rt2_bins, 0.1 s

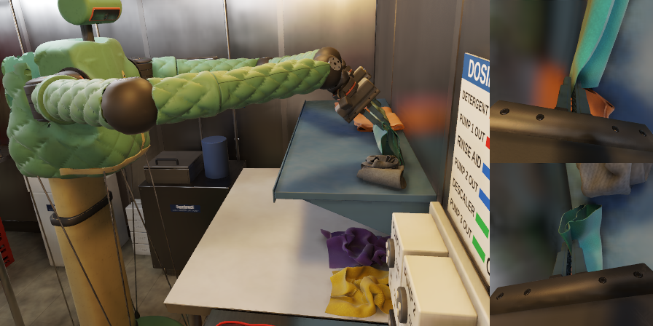R 1039 -130 1354, 71 13 -69, -68 -13 -72, 4. L 1019 102 1353, 73 2 -69, -69 -1 -73, 4. Base. Camera 1016 -1212 1646, -30 89 -34, 95 30 -8

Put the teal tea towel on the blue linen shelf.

0 125 127 124 128 128 128 255 125 128 123 128 128 128 255 128 128 128
